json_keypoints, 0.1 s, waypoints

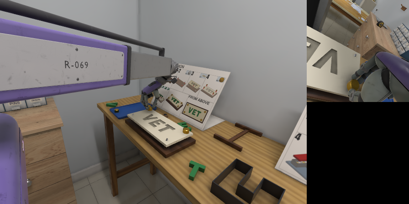R 651 374 74, 0 0 -100, -94 34 0, 19, tips 15 28 122, 24 62 123, 6 62 122, -8 28 65, -17 31 56. Base. Camera 186 -230 391, 59 73 -36, 78 -62 2
{"arm": {"points": [651.0, 374.6, 193.7, 668.6, 367.6, 73.6, 632.4, 380.8, 73.7], "thumb": [14.6, 28.3, 121.8], "index": [23.8, 61.9, 122.7], "middle": [5.9, 61.9, 122.5], "ring": [-8.0, 28.3, 64.9], "little": [-16.9, 30.6, 56.5]}, "base": [0.0, 0.0, 0.000]}

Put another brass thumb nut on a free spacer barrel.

{"arm": {"points": [650.2, 374.7, 193.0, 661.8, 370.7, 73.1, 639.5, 378.9, 73.0], "thumb": [15.7, 43.1, 117.3], "index": [22.3, 54.1, 120.8], "middle": [5.7, 55.4, 120.1], "ring": [-8.2, 28.7, 64.5], "little": [-16.5, 30.5, 57.0]}, "base": [0.3, -0.6, 0.000]}
